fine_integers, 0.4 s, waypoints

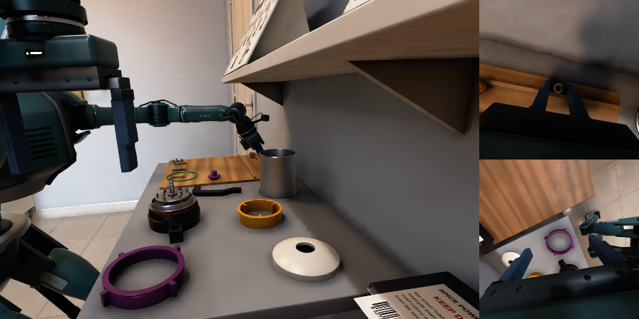R 331 -394 219, 0 0 -100, -98 21 0, 110. L 707 254 30, 50 -1 -87, 0 -100 1, 33. Base. Camera 466 -706 286, 14 96 -25, 99 -16 -4
33106,-39436,21924,19779,-24408,-22,11000,70713,25432,2972,30246,61,8045,3254,0,0,0

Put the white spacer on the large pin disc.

33098,-39398,21964,19778,-24409,-24,11000,70712,25428,2993,30292,-111,8097,0,62,-29,-3
